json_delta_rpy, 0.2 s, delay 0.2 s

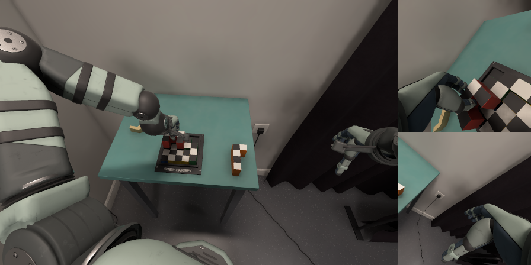R 466 -191 1080, 0 0 -100, 100 0 0, 81, tips 13 -10 103, 18 89 104, 3 90 105, -11 90 102. L 452 279 921, -1 -1 -100, -96 -27 1, 20, tips 14 -25 106, 19 -58 106, 3 -57 106, -8 -34 56. Base. Head 24 53. Camera 122 31 1463, 55 25 -80, 40 -91 0

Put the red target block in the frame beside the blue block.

{"left": {"position": {"x": -0.3, "y": 0.7, "z": -4.5}, "grip": 0.06}}
